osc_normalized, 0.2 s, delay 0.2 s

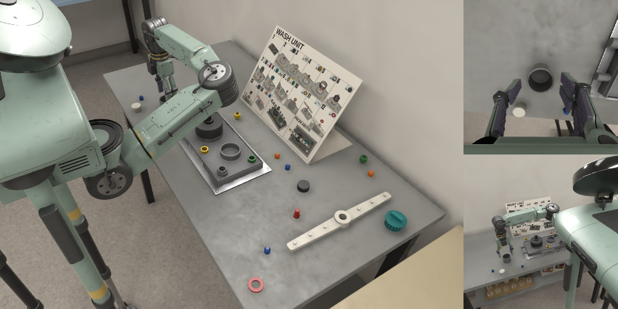R 535 399 67, 1 0 -100, 12 -99 0, 71. Base. Camera 189 -690 824, 36 63 -69, 87 -50 0

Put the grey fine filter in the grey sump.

[-0.001, 0.000, -0.064, 0.000, 0.000, 0.000, -0.19, 0.000, 0.000, 0.000]
